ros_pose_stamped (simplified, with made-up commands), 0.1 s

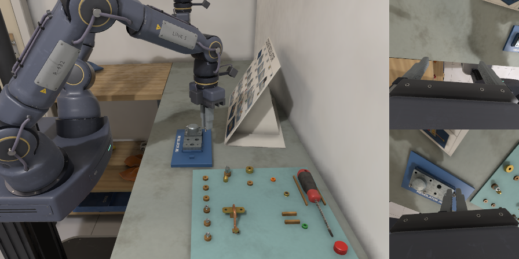R 503 14 952, 0 -1 -100, 58 -81 1, 8. L 424 415 1102, 0 0 -100, 0 -100 0, 110. Base. Camera 498 -761 1350, -4 88 -47, 100 2 -4
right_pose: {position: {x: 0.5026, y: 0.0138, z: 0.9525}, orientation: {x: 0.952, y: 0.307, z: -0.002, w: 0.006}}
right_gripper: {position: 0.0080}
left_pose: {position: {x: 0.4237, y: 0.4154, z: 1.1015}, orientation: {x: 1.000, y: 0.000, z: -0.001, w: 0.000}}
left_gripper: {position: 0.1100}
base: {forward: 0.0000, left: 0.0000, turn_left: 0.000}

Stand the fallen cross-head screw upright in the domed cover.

right_pose: {position: {x: 0.4907, y: 0.0710, z: 0.9497}, orientation: {x: 0.939, y: 0.344, z: -0.001, w: 0.000}}
right_gripper: {position: 0.0000}
left_pose: {position: {x: 0.4236, y: 0.4154, z: 1.1015}, orientation: {x: 1.000, y: 0.000, z: -0.001, w: 0.001}}
base: {forward: -0.0001, left: 0.0000, turn_left: 0.000}
